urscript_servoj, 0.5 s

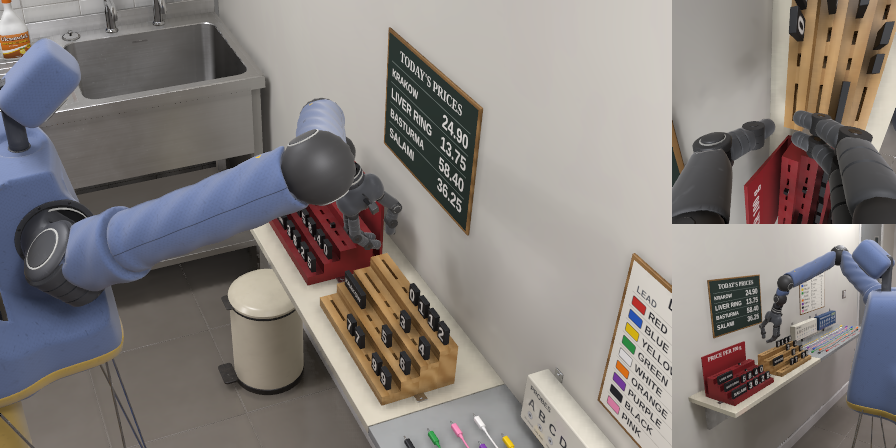R joints 131 37 -125 120 -64 -1 -7, 771 -206 213, 41 -3 -91, -91 8 -41, 22, tips 0 -23 177, 15 21 178, -15 22 178. Torso joints 645. Base. Camera -111 -1680 1449, 38 72 -58, 89 -46 1
servoj([2.2869, 0.6526, -2.1864, 2.0925, -1.1137, -0.0182, -0.1270])
rq_move(218)
set_thumb([0.000, -0.023, 0.177])
set_index([0.015, 0.021, 0.178])
set_middle([-0.015, 0.022, 0.178])
set_torso([0.645])
set_base([0.000, 0.000, 0.0000])

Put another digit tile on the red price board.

servoj([2.3156, 0.8893, -2.2137, 2.0791, -1.1594, -0.0320, -0.3799])
rq_move(217)
set_thumb([0.000, -0.024, 0.177])
set_middle([-0.015, 0.021, 0.178])
set_torso([0.646])
set_base([0.000, 0.000, 0.0001])
